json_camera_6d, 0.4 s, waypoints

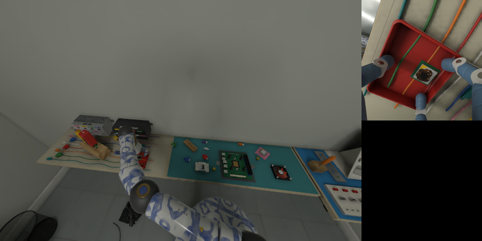R -280 240 793, 0 71 71, 11 -70 70, 76, tips 0 -54 147, 37 20 147, -37 20 147. Base. Head 25 45. Camera 755, 0 -71 -71
{"arm": {"position": [-0.280, 0.240, 0.793], "rotation": [-0.994, -0.082, 0.077, 0.113, -0.704, 0.701], "gripper": 0.076, "thumb": [0.000, -0.054, 0.147], "index": [0.037, 0.020, 0.147], "middle": [-0.037, 0.020, 0.147]}, "base": [0.000, 0.000, 0.000], "head": [0.438, 0.787]}

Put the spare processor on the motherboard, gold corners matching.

{"arm": {"position": [-0.280, 0.240, 0.794], "rotation": [-0.994, -0.082, 0.077, 0.113, -0.704, 0.701], "gripper": 0.020, "thumb": [0.000, -0.024, 0.141], "index": [0.004, 0.003, 0.134], "middle": [-0.005, 0.003, 0.133]}, "base": [0.000, 0.000, 0.000], "head": [0.438, 0.787]}
